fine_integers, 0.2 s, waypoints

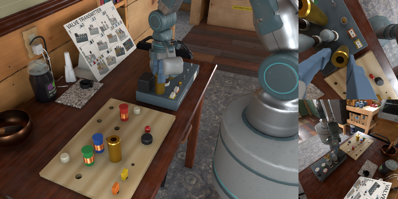R 476 -61 128, -1 0 -100, -80 60 0, 48. Camera -32 693 696, 48 -64 -59, -80 -60 0
47580,-6092,12775,13970,-28064,-14,4795

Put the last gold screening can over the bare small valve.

47273,-6074,15525,13843,-28117,-29,4795
